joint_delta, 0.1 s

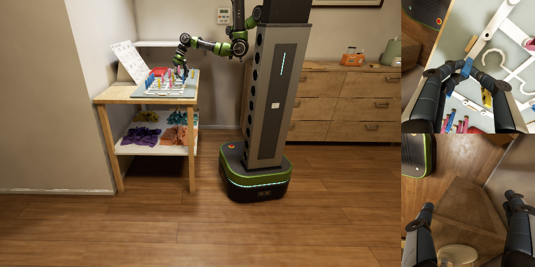R joints -23 55 20 -1 -115 4, 617 -1 868, 2 -6 -100, 94 35 0, 126, tips 0 -75 146, 12 74 147, -12 74 147. L joints 65 -15 117 -23 -79 -139, 181 512 830, 1 -14 -99, -30 95 -13, 0, tips 0 8 144, 12 -13 147, -12 -4 145. Torso joints 657. Base. Camera -1268 636 1188, 87 -15 -48, -17 -99 0

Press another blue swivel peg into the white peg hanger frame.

R500503496500501500500 L499498494500506504500t500491497i500514495m500503499 B500500500
